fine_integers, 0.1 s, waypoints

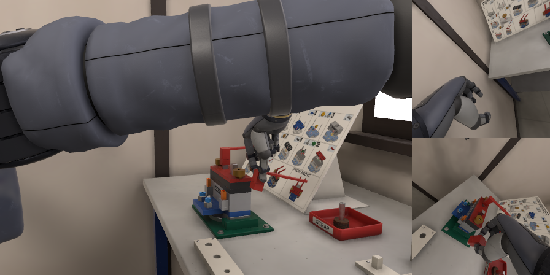R 531 -218 135, 7 -6 -100, 61 80 0, 4, tips 15 33 124, 16 61 125, 7 43 65, -10 41 58, -21 41 53. L 509 341 172, 0 0 -100, -100 9 0, 24, tips 15 -20 124, 15 -74 126, 6 -43 74, -10 -40 66, -22 -39 59. Base. Camera -73 -542 308, 79 60 -15, 60 -80 0
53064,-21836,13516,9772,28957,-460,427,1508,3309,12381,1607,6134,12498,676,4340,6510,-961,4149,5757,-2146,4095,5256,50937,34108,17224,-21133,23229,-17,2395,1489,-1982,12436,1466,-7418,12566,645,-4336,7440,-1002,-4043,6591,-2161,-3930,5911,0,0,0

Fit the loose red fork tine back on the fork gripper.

53423,-20677,15790,9554,28743,-622,0,1920,6563,10826,2157,2975,10930,673,4339,6380,-967,4160,5730,-2127,4116,5173,50986,34121,17274,-21124,23216,-52,2392,1502,-1983,12437,1454,-7425,12567,641,-4337,7451,-1011,-4008,6538,-2104,-3912,5824,1,1,4
